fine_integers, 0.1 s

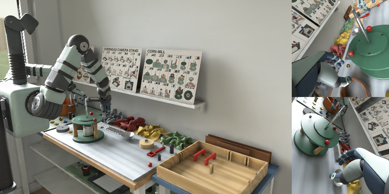R 448 -111 197, 0 0 -100, 69 73 1, 32, tips 13 17 104, 20 62 105, 6 62 106, -8 34 55. L 489 201 194, -7 -11 -99, -78 63 -2, 37, tips 13 -15 104, 20 -64 105, 5 -65 105, -8 -34 55. Base. Camera -376 -1211 657, 70 66 -25, 68 -73 -1
44813,-11140,19652,11573,29173,82,3224,1252,1700,10444,1993,6170,10521,559,6198,10565,-839,3364,5535,48945,20063,19408,13004,-27371,1048,3719,1259,-1463,10425,2031,-6420,10522,546,-6465,10506,-843,-3381,5512,0,0,0

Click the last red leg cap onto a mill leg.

44622,-15749,18810,12334,28863,64,3235,1252,1601,10444,1990,6177,10519,554,6276,10491,-839,3374,5508,47651,23631,18944,14507,-25957,1412,4121,1259,-1263,10425,2031,-6520,10522,546,-6565,10506,-845,-3376,5502,0,-5,1
